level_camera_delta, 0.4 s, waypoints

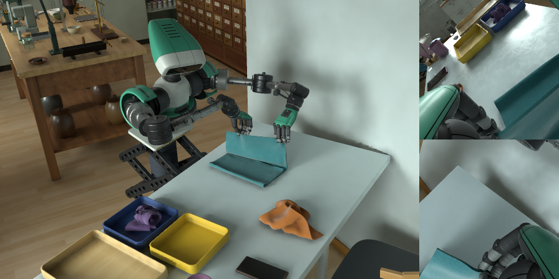R 80 945 1813, 0 100 0, 67 0 75, 0, tips 16 45 122, 22 57 126, 4 55 124, -13 51 122, -28 53 110. L 246 926 1696, -4 100 -5, 66 7 75, 0, tips 15 -41 125, 21 -51 126, 3 -51 126, -13 -47 122, -27 -49 110. Base. Camera 1075, -3 47 88, 100 6 0

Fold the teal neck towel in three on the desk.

R492504490503500498500t502517492i498486495m501497499r500500500l500500500 L492507487503501497500t503471487i499517492m501509496r500500500l499500500 B500500500
